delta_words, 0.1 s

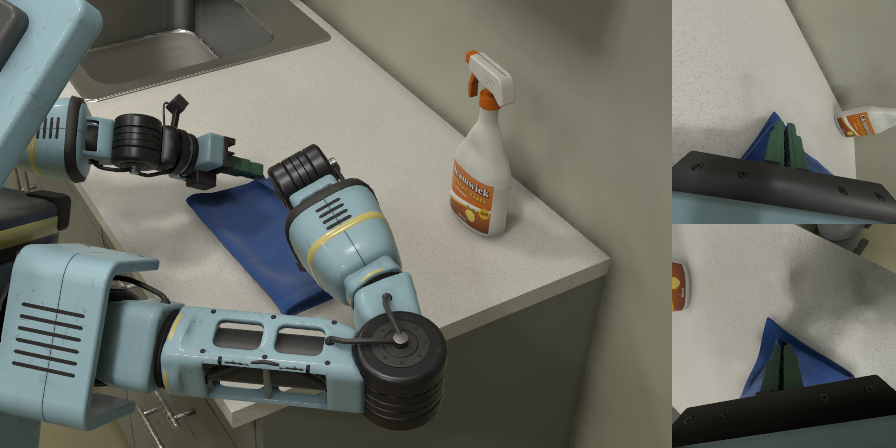R 19 960 1135, 23 92 31, -28 37 -89, 3. L -116 968 1375, 77 50 40, 64 -60 -48, 4. Camera 1007, 1 61 79, 100 -1 0

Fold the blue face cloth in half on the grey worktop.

R right 0 tipaway 0 open 1 L right 0 open 3
